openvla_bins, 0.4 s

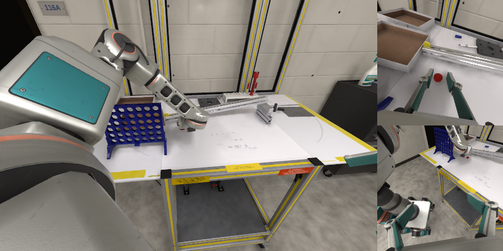R 311 123 275, -65 35 67, 43 -56 71, 144. L -30 -12 846, -25 6 97, 95 -17 25, 40. Camera 1411, 0 -84 -55

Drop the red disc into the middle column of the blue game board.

128 128 128 128 128 128 255 124 138 143 128 128 128 72
